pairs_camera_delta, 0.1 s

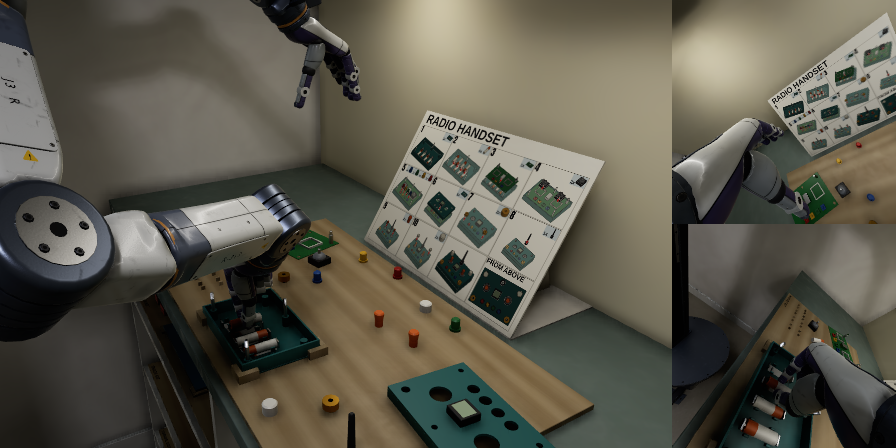R -139 142 861, 0 92 39, -47 -35 81, 2, tips 15 35 124, 16 59 126, 7 45 63, -10 42 56, -22 41 51. L -14 -222 986, 0 92 39, -82 23 -53, 96, tips 15 12 123, 21 -106 124, 4 -106 125, -13 -107 122, -28 -104 102. Base. Camera 509, 0 -92 -39

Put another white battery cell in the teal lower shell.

R: position x=+0 y=+5 z=+2 rotation rx=-0.1 ry=+0.1 rz=-0.1 grip=-1 thumb thumb_x=+1 thumb_y=+11 thumb_z=-3 index index_x=+2 index_y=-12 index_z=-4 ring ring_x=+0 ring_y=+0 ring_z=+0 little little_x=+0 little_y=+0 little_z=+0 | L: position x=+0 y=+0 z=+0 | base forward=+0 left=+0 turn_left=+0.0
